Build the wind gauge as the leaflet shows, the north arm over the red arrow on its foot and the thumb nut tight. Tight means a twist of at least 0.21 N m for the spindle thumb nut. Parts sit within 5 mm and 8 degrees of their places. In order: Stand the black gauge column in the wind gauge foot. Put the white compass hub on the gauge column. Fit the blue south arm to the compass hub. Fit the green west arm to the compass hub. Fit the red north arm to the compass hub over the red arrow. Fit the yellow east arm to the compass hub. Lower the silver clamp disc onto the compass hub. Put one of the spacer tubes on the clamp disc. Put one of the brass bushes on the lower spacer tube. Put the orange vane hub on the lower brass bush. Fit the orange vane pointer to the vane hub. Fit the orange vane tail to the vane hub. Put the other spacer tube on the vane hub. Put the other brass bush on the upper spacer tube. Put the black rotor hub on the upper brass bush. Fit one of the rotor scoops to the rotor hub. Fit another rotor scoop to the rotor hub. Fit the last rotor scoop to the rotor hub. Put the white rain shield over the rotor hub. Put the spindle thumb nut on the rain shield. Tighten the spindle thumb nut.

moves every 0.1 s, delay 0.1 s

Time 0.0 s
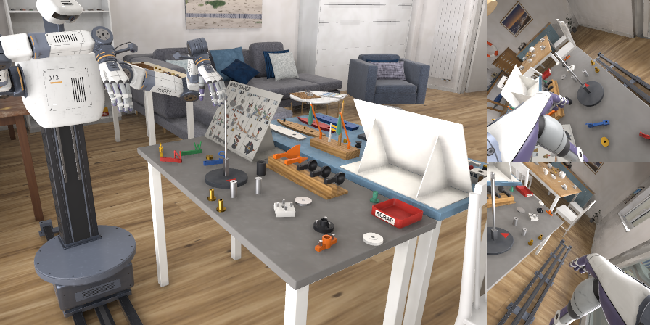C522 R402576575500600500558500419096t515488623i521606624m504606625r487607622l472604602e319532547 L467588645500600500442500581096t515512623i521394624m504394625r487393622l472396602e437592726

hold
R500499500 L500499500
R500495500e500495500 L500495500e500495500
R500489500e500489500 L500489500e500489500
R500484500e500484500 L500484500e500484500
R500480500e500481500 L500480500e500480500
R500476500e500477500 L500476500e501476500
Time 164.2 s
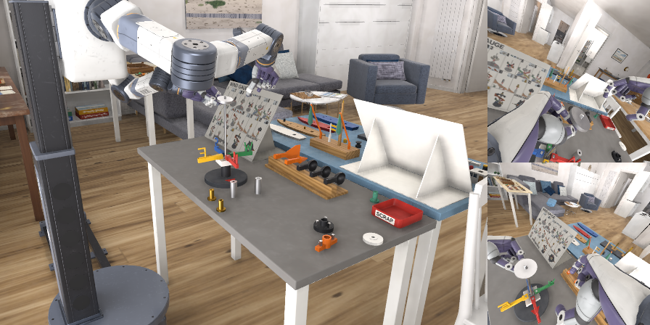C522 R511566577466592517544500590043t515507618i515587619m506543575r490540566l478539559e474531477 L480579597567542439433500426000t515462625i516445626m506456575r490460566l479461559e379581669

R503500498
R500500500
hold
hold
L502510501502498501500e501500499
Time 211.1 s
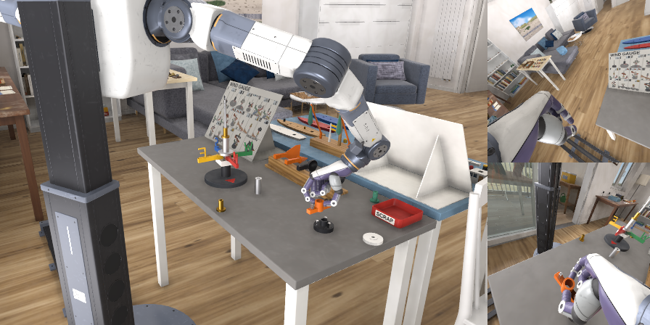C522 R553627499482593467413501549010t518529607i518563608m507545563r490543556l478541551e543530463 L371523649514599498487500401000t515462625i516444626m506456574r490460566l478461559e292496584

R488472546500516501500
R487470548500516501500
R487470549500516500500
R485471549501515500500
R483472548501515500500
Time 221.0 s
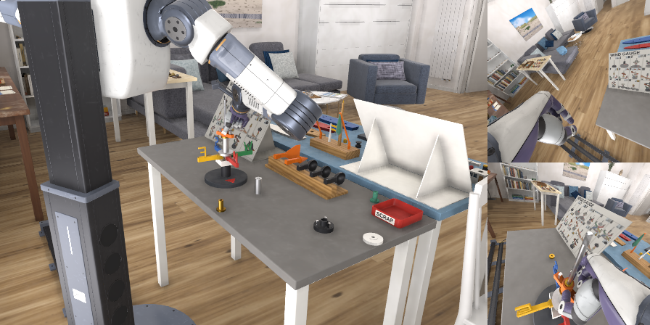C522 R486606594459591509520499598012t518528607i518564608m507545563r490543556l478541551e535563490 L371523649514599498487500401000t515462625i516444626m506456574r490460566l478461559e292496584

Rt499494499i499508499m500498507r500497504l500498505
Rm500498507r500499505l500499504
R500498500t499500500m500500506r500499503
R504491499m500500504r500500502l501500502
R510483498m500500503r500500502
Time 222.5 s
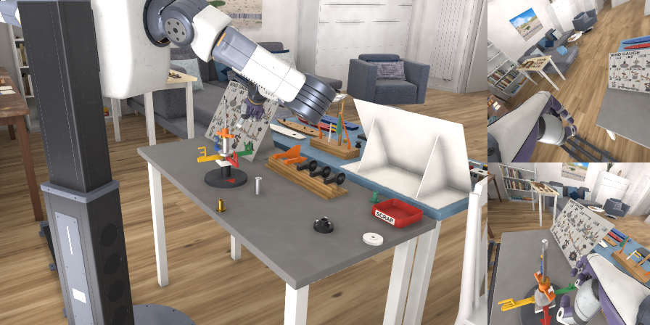C522 R499598592459591509520499598023t516520606i517574607m507543574r490540566l478540559e541552485 L371523649514599498487500401000t515462625i516444626m506456574r490460566l478461559e292496584

R517509508499492496500
R526513512499488494500
R530516514499486493500
R533518515500485492500
R533518514500484492500
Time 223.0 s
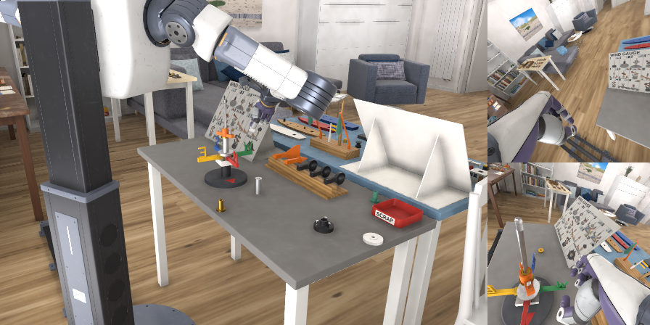C522 R510604597466594501502500600023t516520606i517574607m507543574r490540566l478540559e543551490 L372523649514599498487500401000t515462625i516444626m506456574r490460566l478461559e292496584

R533519514501484491500
R532519515501484491500
R533520515502484492500
R533520515502484492500
R533520513502484492500
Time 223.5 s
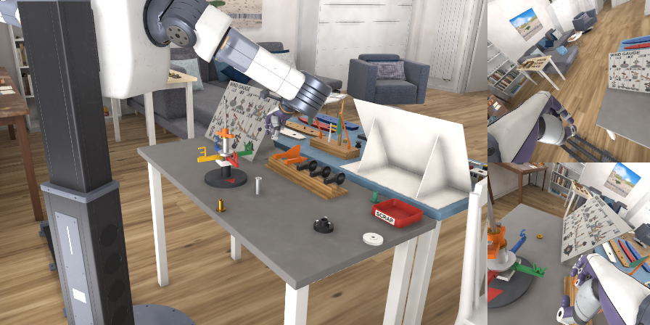C522 R527615604480598495474500597023t516520606i517574607m507543574r490540566l478540559e542553502 L371523649514599498487500401000t515462625i516444626m506456574r490460566l478461559e292496584

R532519512503484491500
R530517511503485492500
R527515511503487493500
R521511509503490495500
R514508506502493496500
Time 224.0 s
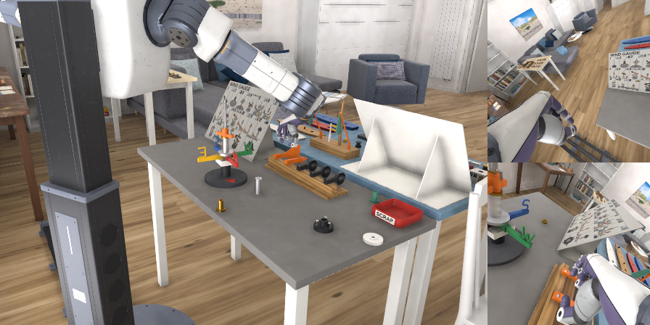C522 R543624610494600497450500587023t516520606i517574607m507543574r490540566l478540559e539556516 L372523649514599498487500401000t515462625i516444626m506456574r490460566l478461559e292496584

R507504502
hold
R501500500
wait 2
Rt500500501i500501502m500500501
Rt501495509i500507511m499501512
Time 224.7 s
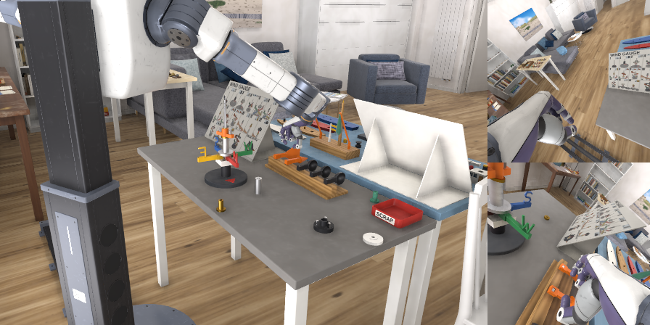C522 R546625611497600498446500584023t516520607i517574607m507543574r490540566l478540559e537556520 L372523649514599498487500401000t515462625i516444626m506456574r490460566l478461559e292496584

Rt502485516i501519517m498511532
Rt500474515i504525513m499540546
Rt499475508i507521505m501559537
Rm502544517
Rt498493499i503505500m501525502
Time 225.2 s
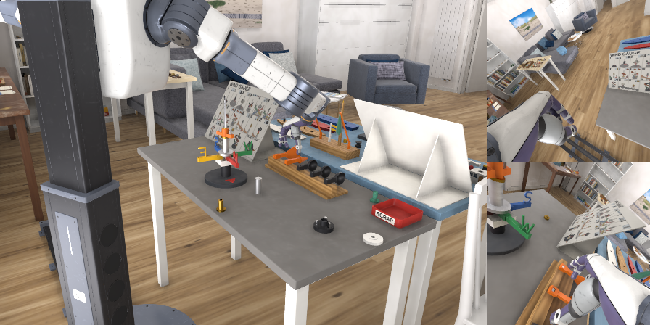C522 R546625611497600498446500584089t517492624i522603625m506590626r490540566l478540559e537556520 L372523649514599498487500401000t515462625i516444626m506456574r490460566l478461559e292496584

Rt499497499m500510499
hold
R500503499t500510501i500491501m500489500
R500511499t500511501i500487501m500488500
R500519499t500514501i500488500m500488500
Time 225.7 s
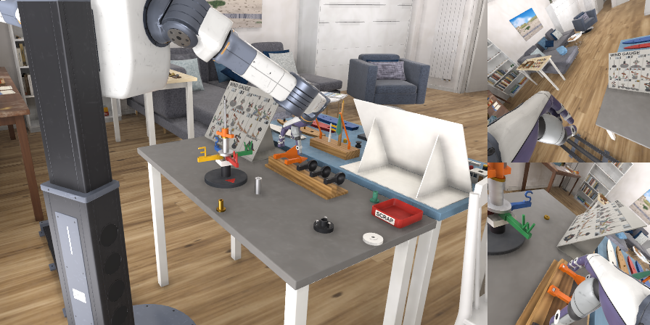C522 R546626611497600498446500584090t515494624i523599626m506598625r490540566l478540559e537556520 L371523649514599498487500401000t515462625i516444626m506456574r490460566l478461559e292496584

R501523499t500512500i501490500m500488500
R501521499t499512500i501489500m500488500
R501519499t499512500i500489500m500488500
R500513500t500511500i500489500m500488500
R500507500t500510500i500490500m500495500
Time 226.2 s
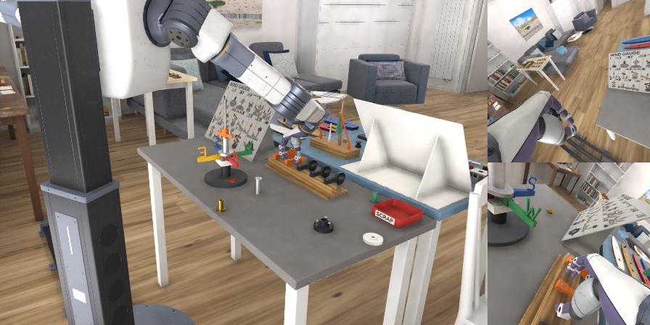C522 R546636610497600497446500584052t515513625i524581626m506580625r490540566l478540559e533560523 L372523649514599498487500401000t515462625i516444626m506456574r490460566l478461559e292496584

Rt500502500i500495500m500495500
Rt500502500i500496500m500497500
Rm500499500
Ri500497500m500498500
Rt500505500i500494500m500495500
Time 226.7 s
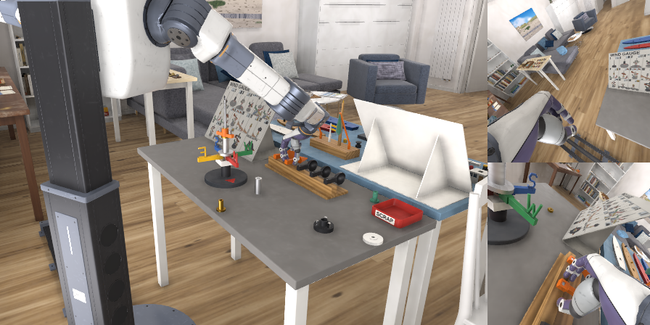C522 R546637611497600498446500584039t515519625i524572626m506573625r490540566l478540559e532560524 L372523649514599498487500401000t515462625i516444626m506456574r490460566l478461559e292496584

Rt500505500i500494500
Rt500505500i500494500m500495500
Rt500505500i500494500m500495500
Rt500505500i500494500m500495500
Rt500505500i500494500m500495500
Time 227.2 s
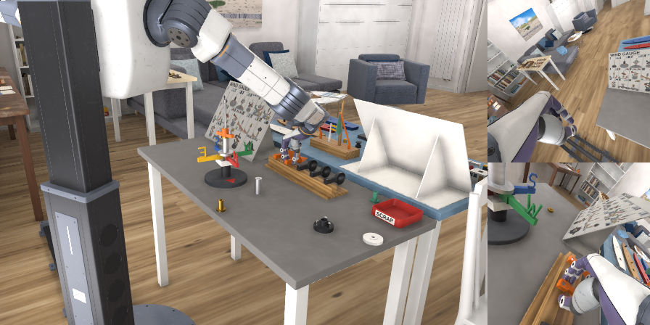C522 R546637611497600498446500584024t515526625i524563626m506565625r490540566l478540559e532560524 L372523649514599498487500401000t515462625i516444626m506456574r490460566l478461559e292496584

Rt500506500i500498500m500495500
Rt500505500m500495500
Rt500506500i499500499m500495500
Rt500506500m500495500
Rt500502499i500496499m500499499
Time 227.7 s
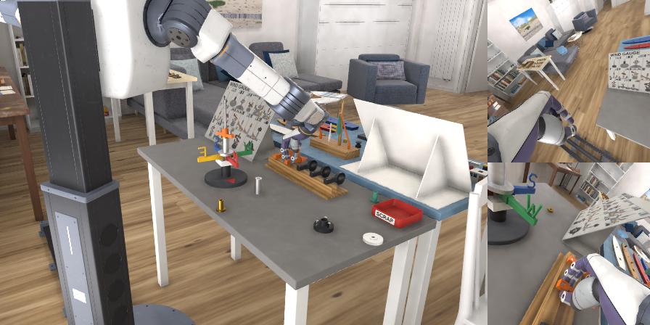C522 R546637611497600498447500584012t515533625i524562626m506559626r490540566l478540559e532560524 L371523649514599498487500401000t515462625i516444626m506456574r490460566l478461559e292496584

Rt500506498i499493499m500496498r500500499l501500499
Rt501512496i499491498m500494497r500500497l501500497
Rt501515495i498490497m500492496
Rt501510497i499493498m500495498r500500497
Rr500500497l500500498
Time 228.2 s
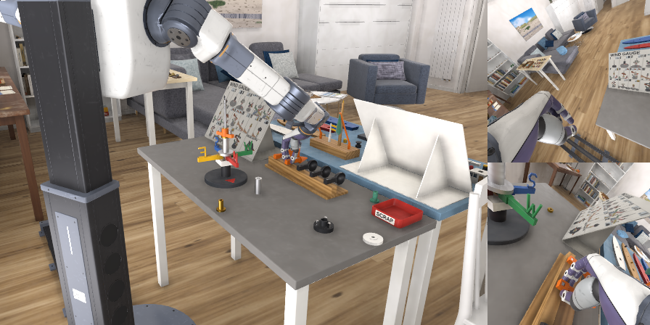C522 R546637611497600498447500585010t515534624i524560626m506558625r490540563l479540557e532560524 L371523649514599498487500401000t515462625i516444626m506456574r490460566l478461559e292496584

Rl501500498
Rt501511496m499494497r500500497l501501498
Rt501512496i499492497r500500497l500501498
R500497499t501509497i499493498m500495498l500500498
R500488499t501510497m500495498r500501497l500500498
R500480499l500501498e510491491
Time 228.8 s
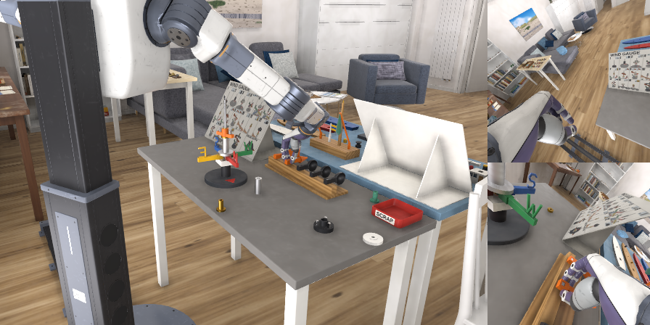C522 R546637611497600498447500585010t515534624i524560626m506558625r490540559l479540553e533560524 L371523649514599498487500401000t515462625i516444626m506456574r490460566l478461559e292496584

R500478500e511489491
R500483500
R500491500t501510497r499501499
hold
hold
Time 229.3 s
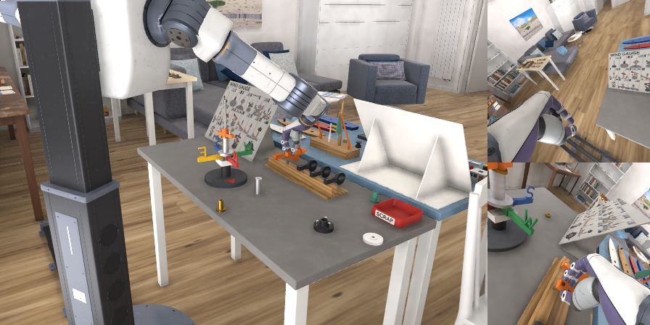C522 R546629610497600498446500584010t515534624i524560626m506558625r490541557l478541551e537557520 L371523649514599498487500401000t515462625i516444626m506456574r490460566l478461559e292496584

hold
R495487498500503500500
R488475495500508500500
R476467490500517499500
R464467485500524500500e513490455
